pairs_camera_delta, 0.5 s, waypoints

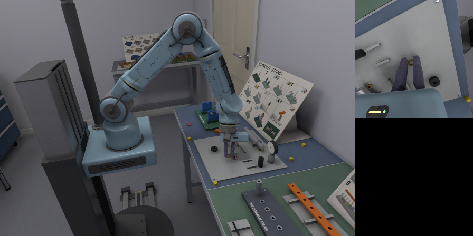R 199 143 922, -1 99 13, -100 -1 2, 13. Base. Camera 611, -8 -88 -46

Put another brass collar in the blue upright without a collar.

position x=-15 y=-88 z=+124 rotation rx=+37.7 ry=-7.5 rz=-1.5 grip=-7 | base forward=+0 left=+0 turn_left=+0.0
